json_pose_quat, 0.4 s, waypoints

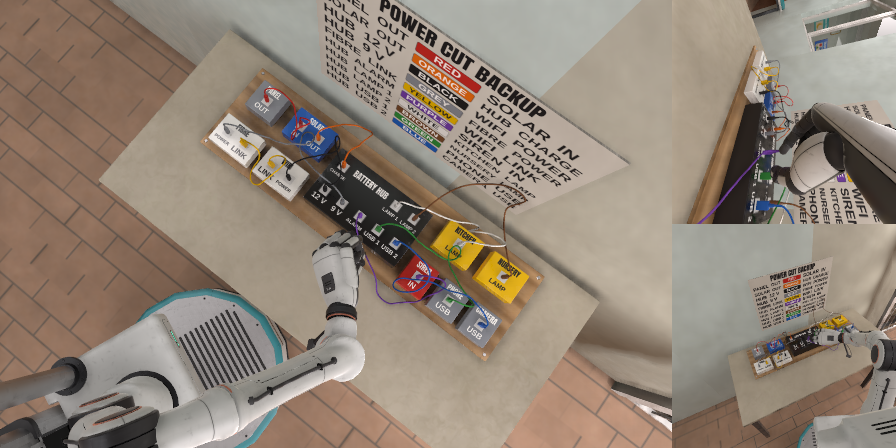R 685 72 155, 67 19 -72, -6 98 21, 12, tips 22 43 176, 22 90 178, 9 62 106, -14 58 94, -30 55 85. Base. Camera 592 -3 1277, 7 13 -99, 86 -51 0
{"arm": {"position": [0.685, 0.072, 0.155], "rotation": [0.361, 0.012, 0.926, 0.107], "gripper": 0.012, "thumb": [0.022, 0.043, 0.176], "index": [0.022, 0.090, 0.178], "middle": [0.009, 0.062, 0.106], "ring": [-0.014, 0.058, 0.094], "little": [-0.030, 0.055, 0.085]}, "base": [0.000, 0.000, 0.000]}

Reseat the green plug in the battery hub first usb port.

{"arm": {"position": [0.727, 0.069, 0.135], "rotation": [0.492, -0.162, 0.851, 0.092], "thumb": [0.022, 0.042, 0.177], "middle": [0.009, 0.062, 0.105]}}
